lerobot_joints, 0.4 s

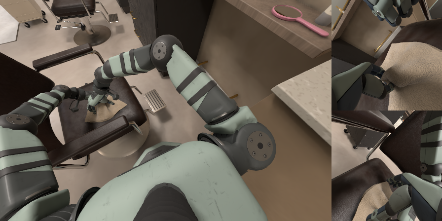R joints 108 -9 48 68 8 -34 -79, 490 158 109, 0 1 -100, -9 100 1, 81, tips 13 -12 102, 18 89 104, 3 90 104, -11 91 102. L joints 94 22 26 48 -17 -53 -90, 601 191 15, 1 -2 -100, -10 99 -2, 7, tips 14 -33 101, 18 -53 105, 4 -54 104, -10 -52 102. Torso joints 378. Camera 109 -25 631, 39 -19 -90, -43 -90 0
{"right_j1.pos": 108.3, "right_j2.pos": -9.0, "right_j3.pos": 48.2, "right_j4.pos": 67.6, "right_j5.pos": 8.1, "right_j6.pos": -33.8, "right_j7.pos": -79.0, "right_grip.pos": 100, "right_thumb_x.pos": 13.1, "right_thumb_y.pos": -12.2, "right_thumb_z.pos": 102.5, "right_index_x.pos": 17.8, "right_index_y.pos": 88.7, "right_index_z.pos": 104.4, "right_middle_x.pos": 2.9, "right_middle_y.pos": 90.4, "right_middle_z.pos": 104.4, "right_ring_x.pos": -10.5, "right_ring_y.pos": 90.6, "right_ring_z.pos": 101.7, "left_j1.pos": 93.7, "left_j2.pos": 21.6, "left_j3.pos": 26.0, "left_j4.pos": 48.3, "left_j5.pos": -16.5, "left_j6.pos": -52.6, "left_j7.pos": -89.7, "left_grip.pos": 9, "left_thumb_x.pos": 13.8, "left_thumb_y.pos": -33.5, "left_thumb_z.pos": 101.3, "left_index_x.pos": 17.6, "left_index_y.pos": -53.5, "left_index_z.pos": 104.5, "left_middle_x.pos": 3.7, "left_middle_y.pos": -53.6, "left_middle_z.pos": 103.7, "left_ring_x.pos": -10.5, "left_ring_y.pos": -51.9, "left_ring_z.pos": 102.0, "t1.pos": 377.7}

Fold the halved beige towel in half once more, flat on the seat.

{"right_j1.pos": 108.4, "right_j2.pos": -9.0, "right_j3.pos": 48.2, "right_j4.pos": 67.7, "right_j5.pos": 8.1, "right_j6.pos": -33.8, "right_j7.pos": -79.0, "right_grip.pos": 100, "right_thumb_x.pos": 12.7, "right_thumb_y.pos": -11.6, "right_thumb_z.pos": 103.0, "right_index_x.pos": 17.8, "right_index_y.pos": 89.6, "right_index_z.pos": 103.8, "right_middle_x.pos": 2.9, "right_middle_y.pos": 90.2, "right_middle_z.pos": 104.8, "right_ring_x.pos": -10.5, "right_ring_y.pos": 90.8, "right_ring_z.pos": 101.7, "left_j1.pos": 96.5, "left_j2.pos": 22.0, "left_j3.pos": 25.0, "left_j4.pos": 50.9, "left_j5.pos": -16.2, "left_j6.pos": -52.4, "left_j7.pos": -89.1, "left_grip.pos": 0, "left_thumb_x.pos": 14.8, "left_thumb_y.pos": -44.5, "left_thumb_z.pos": 97.3, "left_index_x.pos": 17.6, "left_index_y.pos": -42.4, "left_index_z.pos": 101.5, "left_middle_x.pos": 3.7, "left_middle_y.pos": -48.5, "left_middle_z.pos": 102.6, "left_ring_x.pos": -10.4, "left_ring_y.pos": -49.8, "left_ring_z.pos": 101.9, "t1.pos": 377.6}
